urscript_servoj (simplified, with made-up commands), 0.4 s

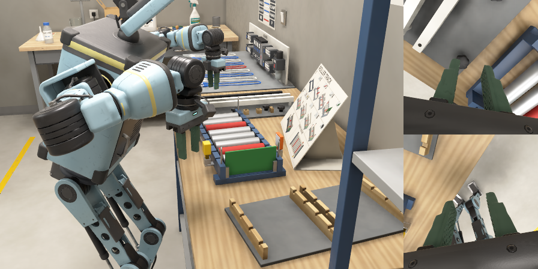R joints 135 72 -95 126 -74 100 80, 367 -330 222, 0 0 -100, -42 -91 0, 41. L joints 115 102 -83 135 97 -97 83, 280 441 157, 0 0 -100, 76 -65 0, 29. Torso joints 445. Base. Camera 616 -1236 682, -21 89 -41, 98 22 -2
right: servoj([2.3587, 1.2638, -1.6533, 2.2045, -1.2931, 1.7418, 1.3908])
right: rq_move(161)
left: servoj([2.0113, 1.7855, -1.4532, 2.3624, 1.6848, -1.6983, 1.4446])
left: rq_move(187)
set_torso([0.445])
set_base([0.000, 0.000, 0.0000])

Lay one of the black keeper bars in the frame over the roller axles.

left: servoj([2.0071, 1.8066, -1.4498, 2.3516, 1.6840, -1.6984, 1.4427])
set_base([0.000, 0.000, -0.0001])
